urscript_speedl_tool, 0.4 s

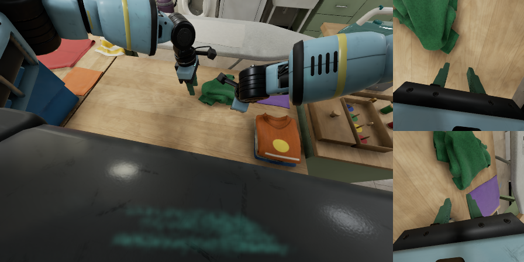R 166 410 353, 13 85 52, 30 -53 79, 36. L -12 404 409, 16 99 -1, -22 3 -97, 42. Base. Head 11 63. Camera 1325, 0 89 46, 100 0 0

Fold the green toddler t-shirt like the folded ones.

speedl(in_tool([0.004, 0.005, 0.018, 0.17, -0.12, 0.55]), a=5) # right
rq_move(171) # right
speedl(in_tool([0.015, -0.009, 0.016, 0.07, -0.08, -0.52]), a=5) # left
rq_move(157) # left
set_base([0.000, 0.000, 0.000])
set_head([0.00, 0.00])
